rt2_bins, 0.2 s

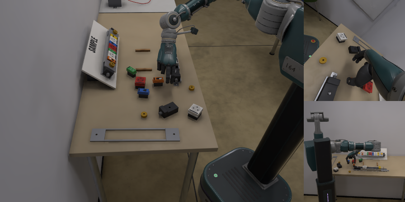R 303 -384 80, 1 0 -100, 55 83 1, 60, tips 15 9 124, 24 85 125, 6 84 125, -10 40 66, -21 40 59. Base. Camera 790 294 744, -36 -61 -70, -87 49 2

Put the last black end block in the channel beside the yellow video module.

0 151 166 129 127 130 177 95 128 128 128 128 128 128 128 128 128 128 128 128 128 128 128 128 128 128
